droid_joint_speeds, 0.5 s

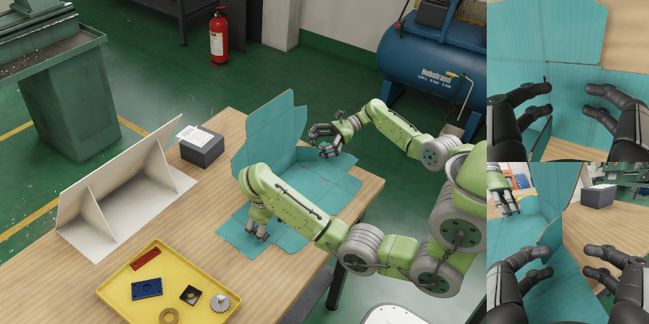R joints 25 0 54 34 103 -105 36, 610 -183 40, 44 83 -34, 87 -48 -6, 43, tips 18 -30 131, 18 29 131, -18 30 131, -18 -30 130. L joints 7 0 57 54 76 -147 -34, 532 182 9, -2 -27 -96, 5 96 -27, 44, tips 18 30 131, 18 -30 131, -18 -30 131, -18 30 131. Torso joints 642. Base. Camera 74 871 1018, 47 -57 -67, -77 -63 0

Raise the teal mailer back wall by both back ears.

[-0.03, 0.19, -0.21, 0.08, 0.00, -0.09, 0.12, 0.65, 0.000, 0.000, 0.000, 0.000, 0.000, 0.000, 0.000, 0.000, 0.000, 0.000, 0.000, 0.000, 0.00, -0.02, 0.08, -0.06, -0.01, 0.01, -0.01, 0.65, 0.000, 0.000, 0.000, 0.000, 0.000, 0.000, 0.000, 0.000, 0.000, 0.000, 0.000, 0.000, -0.008, 0.000, 0.000, 0.000]
